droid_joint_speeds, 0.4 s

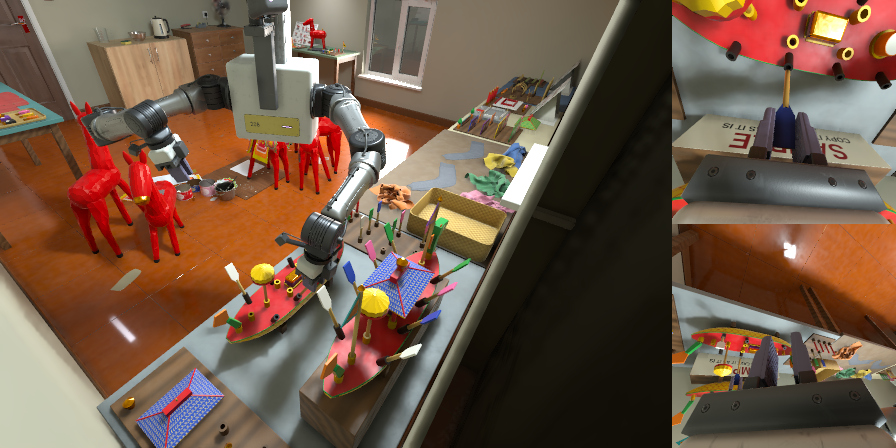R joints 79 42 -65 109 -79 99 150, 473 -158 1079, -13 24 -96, -99 -14 10, 20. L joints 88 25 -102 46 105 -81 79, 692 258 939, -7 -12 -99, -87 50 0, 23. Torso joints 324. Base. Camera 1232 347 1552, -78 -6 -62, -11 99 4

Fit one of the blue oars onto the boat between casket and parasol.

[0.00, 0.00, 0.00, 0.00, 0.00, 0.00, 0.00, 0.78, -0.01, 0.00, 0.00, 0.00, -0.01, 0.01, 0.00, 1.00, 0.000, 0.000, 0.000, 0.000]
